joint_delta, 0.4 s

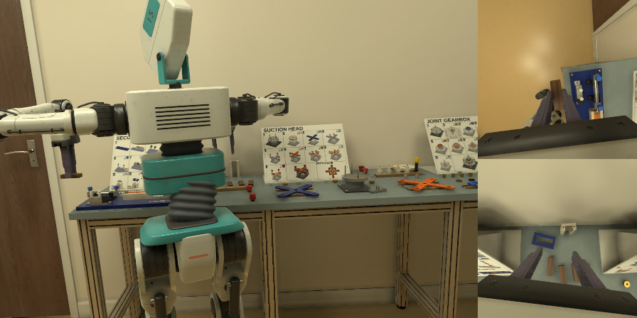R joints 91 50 -86 101 -106 89 -102, 540 -279 161, 28 -12 -95, -46 -89 -2, 76. L joints 80 93 -70 126 -84 97 -74, 312 404 169, 0 1 -100, 95 -31 0, 24. Torso joints 377. Base. Camera -1137 151 434, 94 -28 -18, -30 -95 -5

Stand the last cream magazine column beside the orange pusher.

R474540492436472410305500 L504499503499504507500476 T495 B500500500
